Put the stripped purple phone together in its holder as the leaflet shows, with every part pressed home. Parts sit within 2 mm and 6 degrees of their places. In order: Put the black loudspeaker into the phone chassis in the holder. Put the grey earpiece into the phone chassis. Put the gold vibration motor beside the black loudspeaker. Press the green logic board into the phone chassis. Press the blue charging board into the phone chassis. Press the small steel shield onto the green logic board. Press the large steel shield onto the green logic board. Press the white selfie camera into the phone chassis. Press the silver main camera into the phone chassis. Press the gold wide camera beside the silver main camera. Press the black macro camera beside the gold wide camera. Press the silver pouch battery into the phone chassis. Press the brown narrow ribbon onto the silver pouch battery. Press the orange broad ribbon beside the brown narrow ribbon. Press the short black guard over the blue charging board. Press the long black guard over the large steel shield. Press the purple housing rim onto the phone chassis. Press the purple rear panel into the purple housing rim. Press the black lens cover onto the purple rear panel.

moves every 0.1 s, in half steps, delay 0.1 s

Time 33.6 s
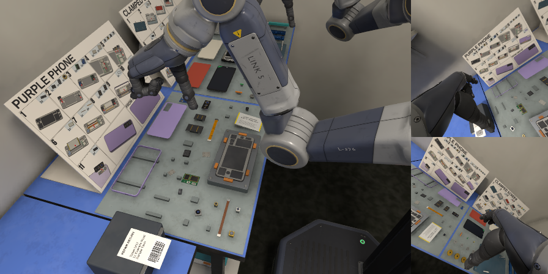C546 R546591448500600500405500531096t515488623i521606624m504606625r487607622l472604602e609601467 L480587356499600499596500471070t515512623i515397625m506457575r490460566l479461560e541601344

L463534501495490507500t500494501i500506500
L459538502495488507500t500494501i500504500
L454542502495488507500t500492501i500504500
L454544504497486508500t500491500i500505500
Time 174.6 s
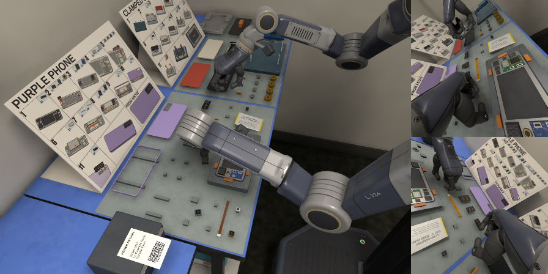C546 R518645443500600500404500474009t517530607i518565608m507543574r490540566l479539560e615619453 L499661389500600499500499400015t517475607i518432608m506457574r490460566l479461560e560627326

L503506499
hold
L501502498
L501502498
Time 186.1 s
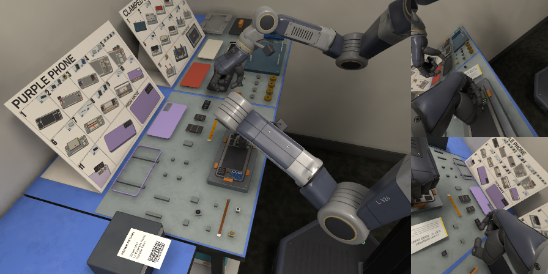C546 R517645443500600500404500474009t517530607i518565608m507543574r490540566l479539560e614619453 L528656393500600500470500405000t518460606i519450607m507456565r490458558l479459553e570632322

L501480481499488502500
L499486478500484500500
L498490476500480500500
L497492473500476500500
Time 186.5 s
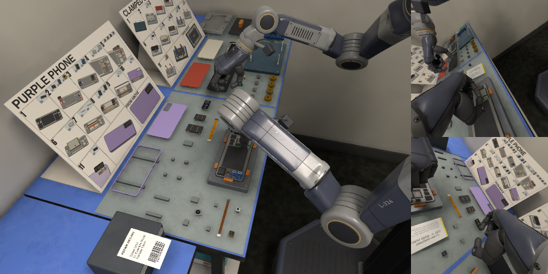C546 R518645443500600500404500474009t517530607i518565608m507543574r490540566l479539560e615619453 L527651389500600500480499402000t518460606i519450607m507456564r490457557l479459552e571633321

L493492472500474500500i500503499m500500501r500500501
L494490470500472500500t500498500i500499500m500500502r500502503l500500502
L495492468500468500500t500502500i499495500m499501507r500501503l501502506
L495494468500466500500i499494500m499501505r500502507
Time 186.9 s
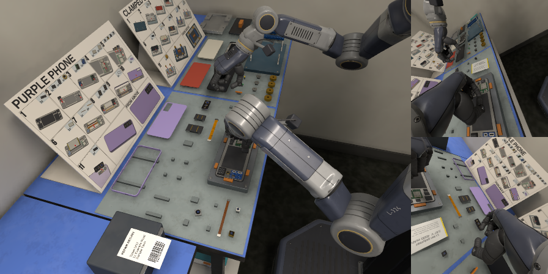C546 R518645443500600500404500474009t517530607i518565608m507543574r490540566l479539560e615619453 L526650383500600499499499400000t517460606i519449608m507456565r490458558l479459553e576635317

L495496466500466500500t500503500i499495500r500501505l500500503
L494498464500464500500m500500502r500501504l500500502
L494500464500464500500t500503500i500498500m500500502r500500502
L495498462500464500500m500500502
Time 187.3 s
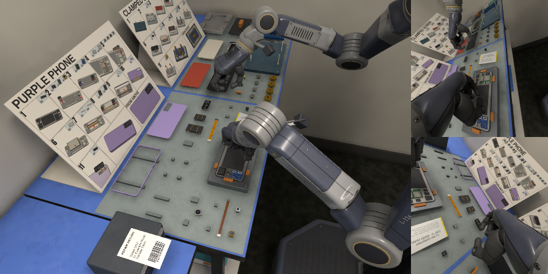C546 R518645443500600500404500474009t517530607i518565608m507543574r490540566l479539560e615619453 L525649376500600500526500404000t517463606i518443608m506457571r490460565l479460558e582636312

L493498461499466502500t500502500i500498500m500500502
L495500462499466502500m500500502
L495500462500466500500t500502500i499498500
L495500462500466500500
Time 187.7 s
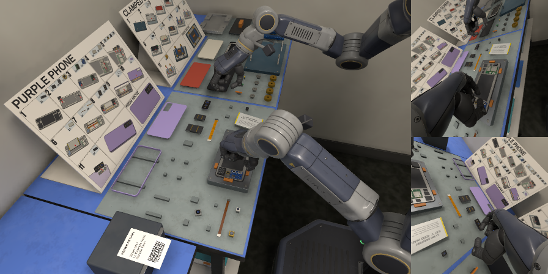C546 R518645443500600500404500474009t517530607i518565608m507543574r490540566l479539560e615619453 L523649368500600500551500414001t517465606i518441608m506457573r490460566l479461559e588637308

L493500461500468500500t500502500i499498500
L495502462500468500500i500498500
L495504462500468500500t500502500i500498500
L495506462500470500500
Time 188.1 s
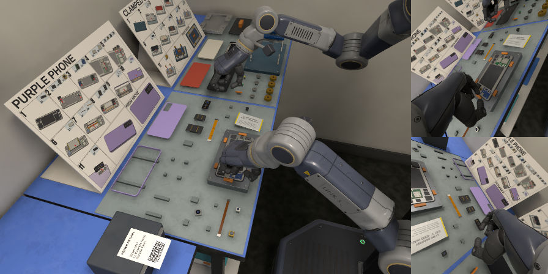C546 R518645443500600500404500474009t517530607i518565608m507543574r490540566l479539560e615619453 L522649360500600500571500430004t517467606i518439608m506457574r490460566l479461559e594637304

L494506464499472502500t500502500i499498500
L494506464497472501500
L494506466498474499500i500499500
L495506466500476500500
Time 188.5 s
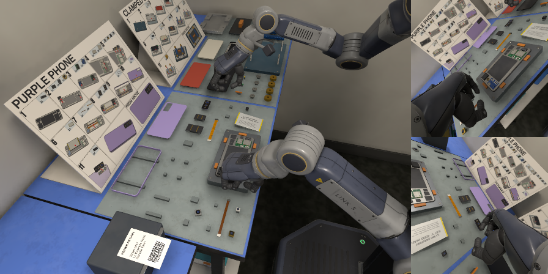C546 R518645443500600500404500474009t517530607i518565608m507543574r490540566l479539560e615619453 L520650352500600500585500448007t517469606i518436608m506457574r490460566l479461559e598637300

L495512468500478500500
L496520471500482500500
L498526471500484500500
L497530473500486500500
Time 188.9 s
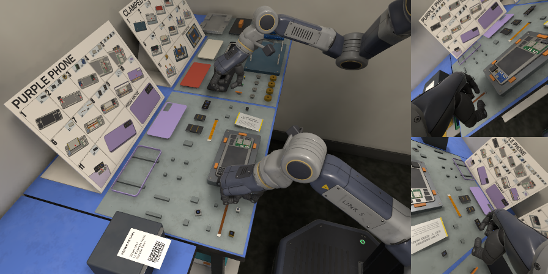C546 R518645443500600500404500474009t517530607i518565608m507543574r490540566l479539560e615619453 L519653345500600500593500463007t517469606i518436608m506457574r490460566l479461559e602636298

L499524480500490500500
hold
hold
hold
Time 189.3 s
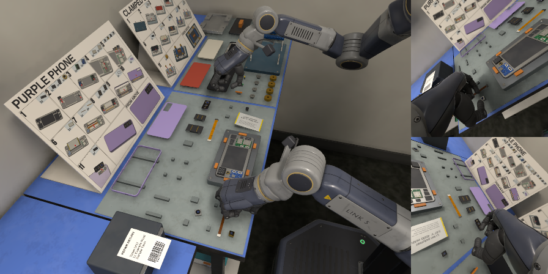C546 R518645443500600500404500474009t517530607i518565608m507543574r490540566l479539560e615619453 L518658341500600500595500470007t517469606i518436608m506457574r490460566l479461559e605636296

L501502498
L501504498
L501506498
L503506499
L501506498
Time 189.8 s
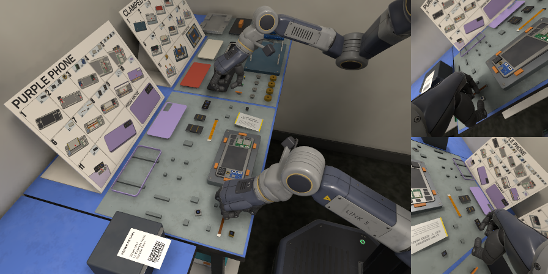C546 R518645443500600500404500474009t517530607i518565608m507543574r490540566l479539560e615619453 L518659341501600500595499470007t517469606i518436608m506457574r490460566l479461559e605636296

L500506500499500502500
L501506498
L503504499
hold
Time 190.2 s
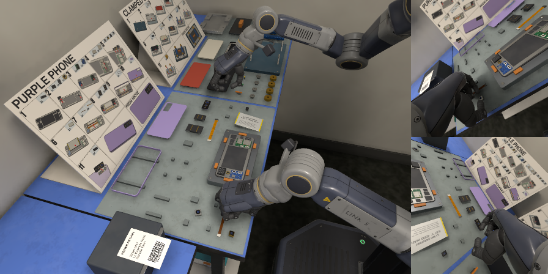C546 R518645443500600500404500474009t517530607i518565608m507543574r490540566l479539560e615619453 L518660341500600499595500470007t517469606i518436608m506457574r490460566l479461559e606635295

hold
hold
L501500498502500501500t500496500i500505500
L503502499
Li500505500
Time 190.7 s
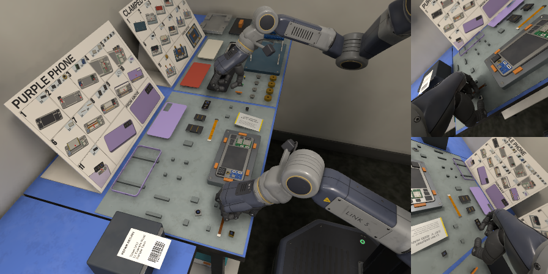C546 R518645443500600500404500474009t517530607i518565608m507543574r490540566l479539560e615619453 L518661341500600500595500470006t517469606i518437608m506457574r490460566l479461559e606635295

Lt500498500i500505500
Li501505500
Lt500498501i501505500
Lt500498500i501505499
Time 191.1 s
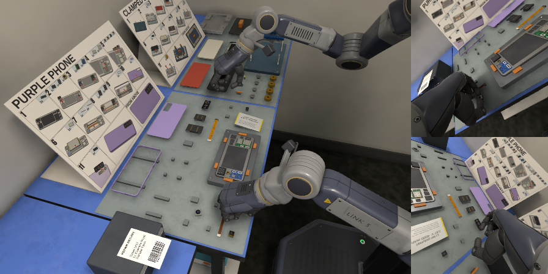C546 R518645443500600500404500474009t517530607i518565608m507543574r490540566l479539560e615619453 L518661341500600500595500470000t517465606i518444608m506457574r490460566l479461559e607635295

Lt500501500i500501499
Lt501498498i501503497m500500498r500499498l500500498
Lm500500497r500500497
Lt501496498i501504498m500500497l500500497
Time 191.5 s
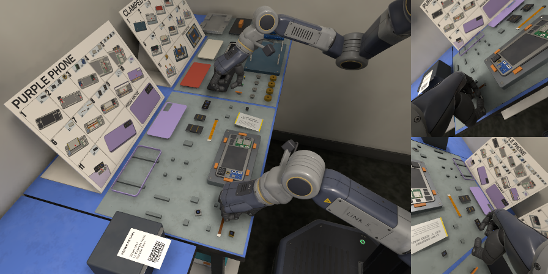C546 R518645443500600500404500474009t517530607i518565608m507543574r490540566l479539560e615619453 L518661341500600500595500470000t517465606i519445608m506457574r490460566l479461559e607635295

L501494498i500504499m500500497r500500497
L503490499m500500497r500500497l501499498
L502484501t500496498m500500497r500500497l501499498
L501478503m500500497r500500497l500499498
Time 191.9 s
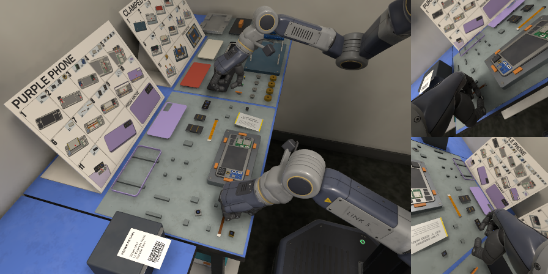C546 R518645443500600500404500474009t517530607i518565608m507543574r490540566l479539560e615619453 L518660341500600500595500470000t518465606i519446608m506457569r490460562l479461556e606635295

L502470511
L504466525m500500497r500499498l500499498
L504470536
L506478543
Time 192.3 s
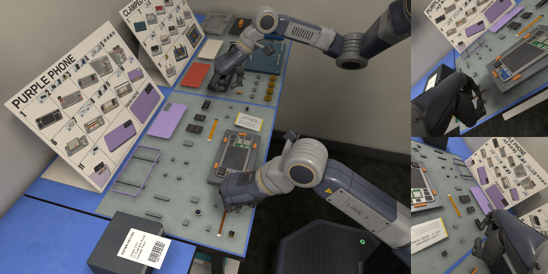C546 R518645443500600500404500474009t517530607i518565608m507543574r490540566l479539560e615619453 L519654344500600500595500470000t517465606i519445608m506457566r490460559l479459553e603636297

L507488550m500499499r500499499
L511494557
L512498564
L510498570
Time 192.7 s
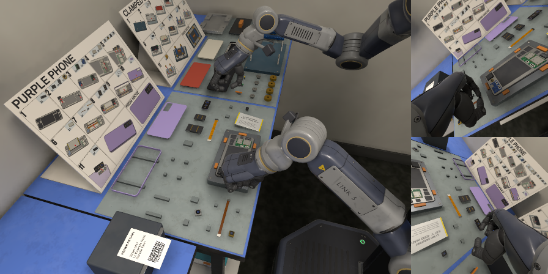C546 R518645443500600500404500474009t517530607i518565608m507543574r490540566l479539560e615619453 L520651355500600500595500470000t517465606i519445608m506456564r490458558l479459552e596637301

L512498573
L513498575
L510500576
L508500576501500498500
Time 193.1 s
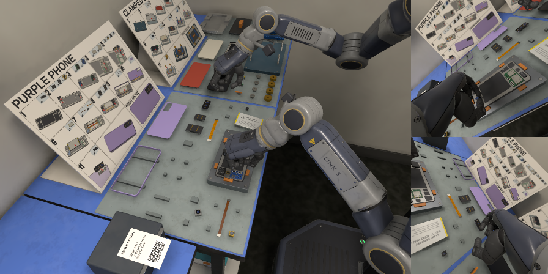C546 R518645443500600500404500474009t517530607i518565608m507543574r490540566l479539560e615619453 L522651372500600500595500470000t517465606i519445608m506456564r490458558l479459552e588637308

L510500570
L512502564
L512506555
L508510548
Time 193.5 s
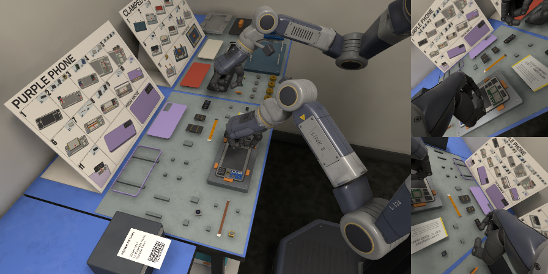C546 R518645443500600500404500474009t517530607i518565608m507543574r490540566l479539560e615619453 L524652388501600500595499470000t517465606i519446608m506456564r490458558l479459552e580636317

L508516541
L508518535
L504512518
hold
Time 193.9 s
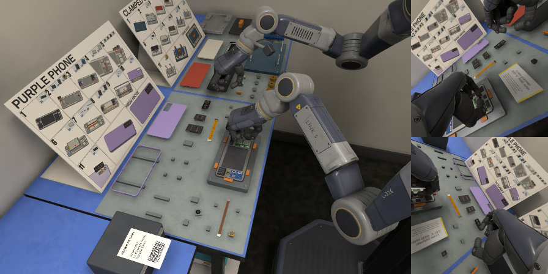C546 R518645443500600500404500474009t517530607i518565608m507543574r490540566l479539560e615619453 L526655398501600500595499470000t517465606i519446608m506456564r490458558l479459552e578634322

hold
hold
hold
hold
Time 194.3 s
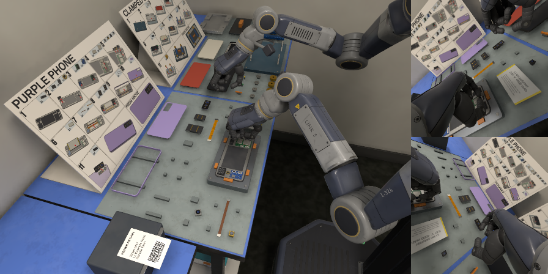C546 R518645443500600500404500474009t517530607i518565608m507543574r490540566l479539560e615619453 L526655399501600500595499470000t517465606i519446608m506456564r490458558l479459552e578634323

L501500498
L500502500
L500504500
L500504500
L501504498
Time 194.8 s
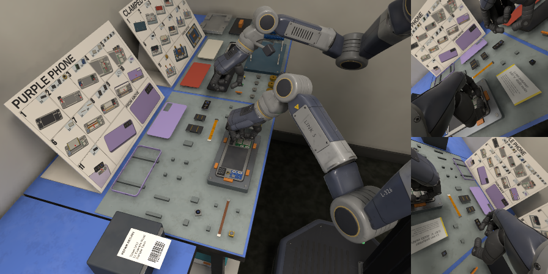C546 R518645443500600500404500474009t517530607i518565608m507543574r490540566l479539560e615619453 L525656399501600500595499470000t517465606i519446608m506456564r490458558l479459552e578634323

L501504498
L501504498
L501502498499500502500
hold
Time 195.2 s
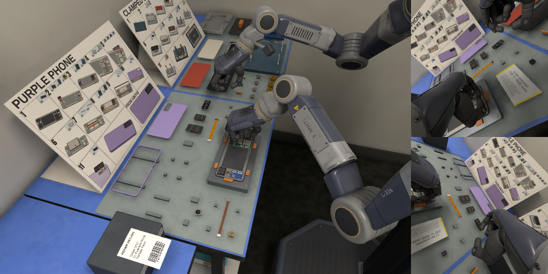C546 R518645443500600500404500474009t517530607i518565608m507543574r490540566l479539560e615619453 L525657399500600500595500470000t517465606i519445608m506456564r490458558l479459552e578634323

hold
hold
hold
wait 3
L501500496
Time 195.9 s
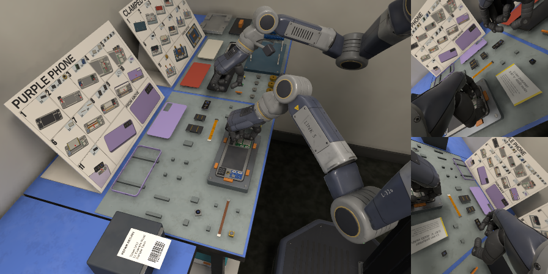C546 R518645443500600500404500474009t517530607i518565608m507543574r490540566l479539560e615619453 L525657399500600500595500470000t517465606i519445608m506456564r490458558l479459552e578634323

Lt501497499i501503498
Lt500499500i500501500
Lt500501500i500499500
Lt500503500i500498500
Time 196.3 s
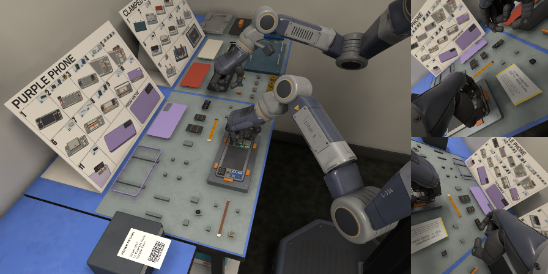C546 R518645443500600500404500474009t517530607i518565608m507543574r490540566l479539560e615619453 L525657399500600500595500470000t517465606i519445609m506456564r490458558l479459552e578634322

Lt500504501i500496500
Lt500505502i499495500
Lt500506502i499493500m500501504r500500503l500502502
Lt500506501m500501507r500500504l501502503
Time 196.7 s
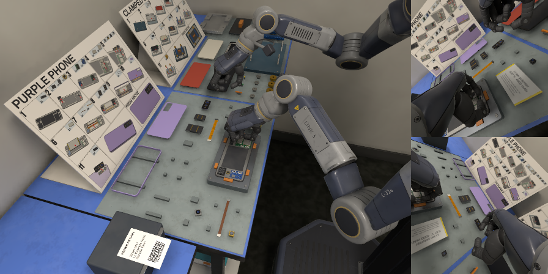C546 R518645443500600500404500474009t517530607i518565608m507543574r490540566l479539560e615619453 L525657399500600500595500470005t517468606i519441608m506456564r490458558l479459552e578634322

Lm500501507r500501503l500501505
Lm500500506r500500502l500500504
Li500500499r500500502
L501496496r499500503l500500502
